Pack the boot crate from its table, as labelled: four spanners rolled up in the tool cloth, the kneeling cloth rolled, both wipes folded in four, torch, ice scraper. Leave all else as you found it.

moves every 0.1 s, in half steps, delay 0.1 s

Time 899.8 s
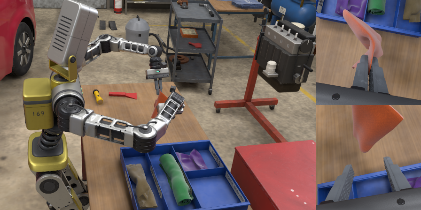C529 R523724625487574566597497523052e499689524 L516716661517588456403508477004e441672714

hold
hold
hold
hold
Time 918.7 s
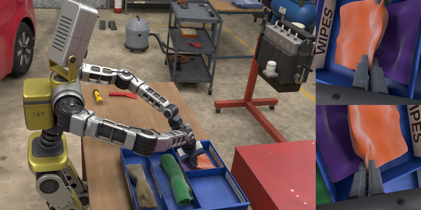C529 R561771593533591527590462519004e499696527 L556770619547583469412543481004e470700668

R482516497498500509500 L482516494502498507500
R485514497498500506500 L482514497501498508500
R487510498499500504500 L485514497500500507500
R491506498 L491508498
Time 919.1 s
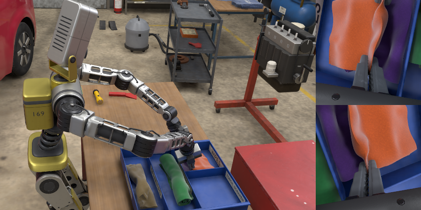C529 R558774592528592526592466520004e499698526 L552774618543586472410539480004e470701667

R497502500499500502500
L498500499
hold
hold
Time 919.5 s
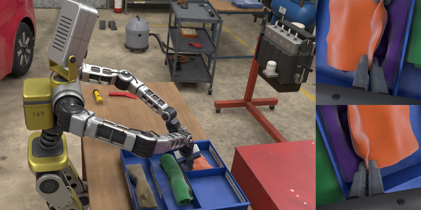C529 R557775592527593526593468520004e499698526 L551775617542586471409537480004e470701668

hold
R501500498500500500514 L502500501500500500514
R501498498500500500508 L502500501500500500508
R503498500
R502498501500500500506 L501498498
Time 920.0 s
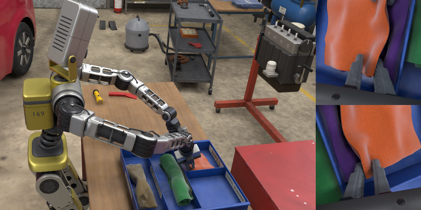C529 R557775592527593526593468520012e499698526 L551775617542586471409537480016e470701667

R502498501 L503498500500500500506
R500496500 L502498501
R497490498 L496492502
R492484494 L490484503e501476516
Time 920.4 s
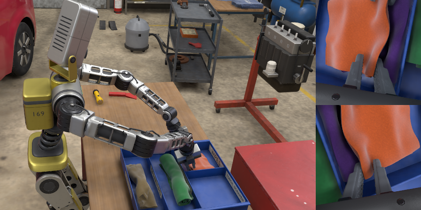C529 R557774592527593526593468520018e499698526 L552774617542586471409537480018e470701667

R489482492 L488478503
R488480493500498500505 L486476502
R488472493e497478483 L484472505499500502505
R486464492498500499500 L480466510499500504504
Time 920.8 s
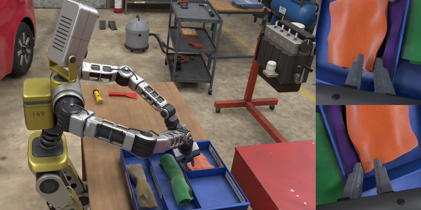C529 R555771590527593526592468520023e498695523 L549770618542586471410538480018e470696671

R485462489 L478460513499500504500
R490462490497502500517 L479458515499500504511
R503458500494502498500 L485456524504498508500
R516458509492504497517 L491452533508496509522
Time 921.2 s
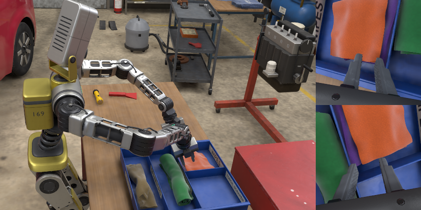C529 R552763588528593524592467520040e497690519 L545762621540587471409535480022e469690678

R521456513491504496500 L493450537508496509500
R519458511491504496517 L493450537510496510512e497462508
R519456511490504493500 L494448535510498510500e494456505
R520460510492504494500 L495450531508498509500e495462504
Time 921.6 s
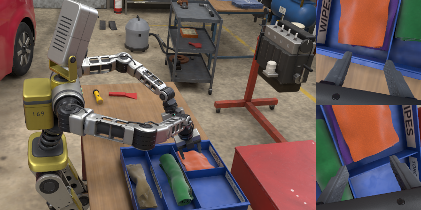C529 R556753591531593518592466520074e499686523 L543752628535591478407530479056e468682681

R512476507495502496500 L496470519506498505500e499482502
L500490507503498502500
hold
hold
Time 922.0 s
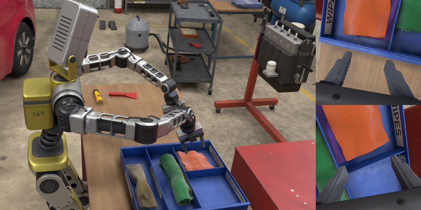C529 R559748592534593513591464520074e500683526 L543745632531593483406528479056e467677682

hold
hold
R488496509500500500503 L475498531500500503500
R479490519500498500496 L450496565499500504500
R474486525 L437494583499500504500e448480584
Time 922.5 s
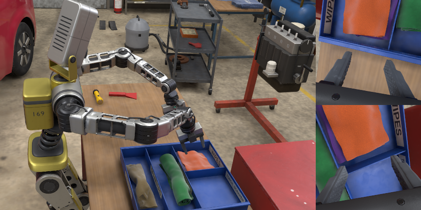C529 R558748592534593514591464520077e500683526 L541745634530594483406527479056e466677684

R475488527503500500500 L434498580501500506500e447482575
R478490523 L434498576500500507500e445484569
R477488525503500500496 L433496577500500507500
R474488525502498501500 L434496580500500507500
